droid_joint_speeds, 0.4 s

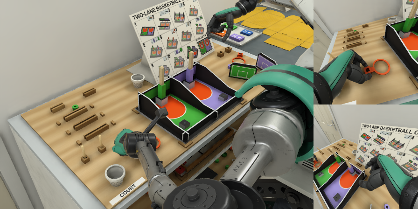R joints 69 73 -56 102 117 -56 12, 501 -214 197, -22 60 -77, 94 34 0, 28, tips 15 17 124, 15 76 125, 6 44 74, -10 40 66, -22 40 59. L joints 75 105 -95 132 65 -23 52, 386 304 33, 5 -42 -91, -99 -10 -1, 12, tips 15 -26 125, 15 -61 126, 7 -45 64, -10 -42 57, -22 -41 52. Torso joints 254. Base. Camera -109 700 707, 57 -54 -62, -69 -72 0

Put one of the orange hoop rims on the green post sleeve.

[0.00, 0.00, 0.00, 0.00, 0.00, 0.00, 0.00, 0.71, 0.000, 0.000, 0.000, 0.000, 0.000, 0.000, 0.000, 0.000, 0.000, 0.000, 0.000, 0.000, 0.000, 0.000, 0.000, 0.00, 0.02, 0.02, 0.01, 0.04, -0.02, -0.03, 1.00, 0.000, 0.000, 0.000, 0.000, 0.000, 0.000, -0.001, 0.000, 0.004, 0.000, 0.000, 0.002, 0.001, 0.000, 0.002, 0.000, 0.000, 0.000, 0.000]
